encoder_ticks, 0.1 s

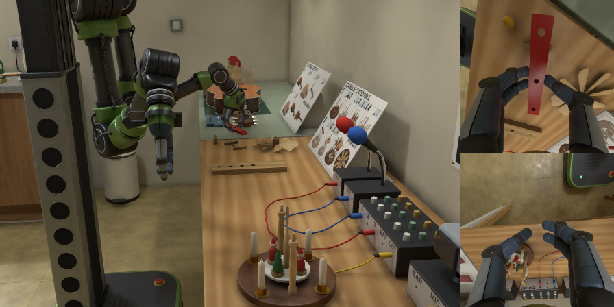R joints 54 1 135 -23 -101 -156, 264 -541 213, 0 0 -100, 0 100 0, 16, tips 0 -17 146, 12 16 146, -12 16 147. L joints 7 -4 116 -10 -73 -165, 488 291 82, 0 0 -100, 92 38 0, 19, tips 0 17 145, 12 -19 146, -12 -19 146. Torso joints 626. Base. Camera 353 -1539 576, 6 95 -31, 100 -7 -2
2661,2061,3588,1791,893,277,16,0,-17,146,12,16,146,-12,16,147,2131,2004,3368,1932,1214,169,19,0,17,145,12,-19,146,-12,-19,146,626,0,0,2048

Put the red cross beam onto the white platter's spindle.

2661,2061,3588,1791,893,277,16,0,-18,146,12,17,147,-12,16,146,2130,2006,3371,1933,1207,168,5,0,8,142,12,-11,144,-12,-11,144,626,0,0,2048
